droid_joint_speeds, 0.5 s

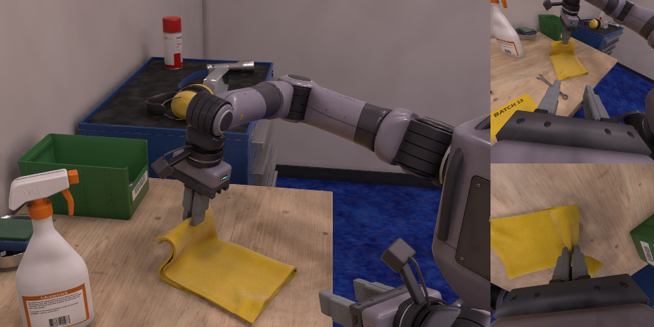R joints 115 85 -103 107 -95 101 2, 376 -491 101, 7 -18 -98, 31 -93 19, 8. L joints 79 22 -77 102 -67 38 -34, 377 -121 160, -14 -92 -37, -99 15 -1, 45. Torso joints 355. Camera 828 255 629, -54 -72 -44, -80 60 1

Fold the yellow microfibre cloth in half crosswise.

[0.01, -0.22, -0.17, 0.73, -0.20, 0.09, 0.89, 0.93, 0.00, 0.00, 0.00, 0.00, 0.00, 0.00, 0.00, 0.52, 0.000]
